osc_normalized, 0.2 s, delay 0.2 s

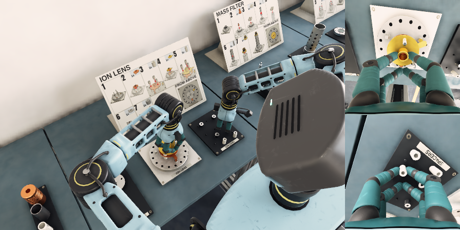R 431 -255 28, 0 0 -100, -57 82 0, 8, tips 18 -11 130, 19 13 131, -19 6 128, -19 -6 128. L 448 1 92, 1 1 -100, 9 -100 -1, 16, tips 19 17 131, 19 -15 131, -19 -5 127, -19 8 127. Base. Camera 11 264 892, 54 -34 -77, -57 -82 -4

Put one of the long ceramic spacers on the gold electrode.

[0.000, 0.000, 0.000, 0.000, 0.000, 0.000, 1.00, 0.000, 0.000, 0.000, 0.000, 0.000, 0.000, 0.000, 0.000, 0.000, 0.000, 0.000, 0.000, 0.000, 0.000, 0.000, 0.000, 0.000, 0.000, 0.49, -0.003, 0.032, 0.001, 0.000, -0.036, 0.000, 0.000, -0.058, 0.015, 0.000, 0.048, 0.009, 0.000, 0.000, 0.000]
